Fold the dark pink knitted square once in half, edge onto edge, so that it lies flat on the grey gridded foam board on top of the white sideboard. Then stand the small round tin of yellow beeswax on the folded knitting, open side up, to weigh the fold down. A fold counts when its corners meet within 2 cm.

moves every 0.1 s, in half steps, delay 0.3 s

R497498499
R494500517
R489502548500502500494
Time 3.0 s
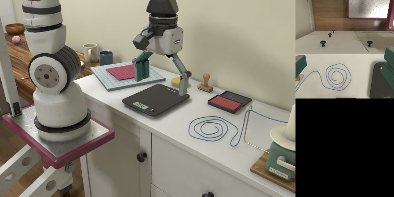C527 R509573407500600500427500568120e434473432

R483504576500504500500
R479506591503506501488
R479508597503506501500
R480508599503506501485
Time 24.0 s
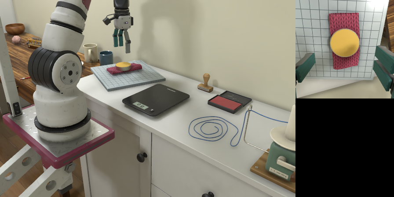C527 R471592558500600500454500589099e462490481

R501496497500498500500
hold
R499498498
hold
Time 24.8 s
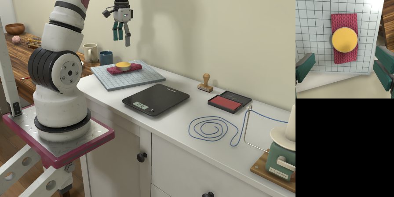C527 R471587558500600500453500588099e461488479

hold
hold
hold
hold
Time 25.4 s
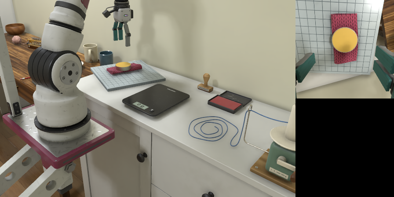C527 R471587558500600500453500588099e461488479

done
